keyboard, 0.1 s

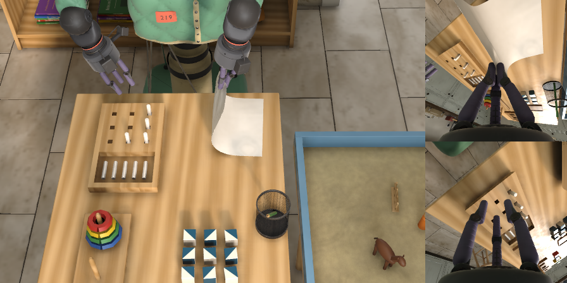R -284 1240 1184, 34 94 -1, 94 -34 -2, 36. L -10 1187 1128, -21 98 1, 98 21 -2, 4. Camera 1357, -2 79 62, 100 3 0

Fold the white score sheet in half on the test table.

L> d4 f6 s1 j4 z3
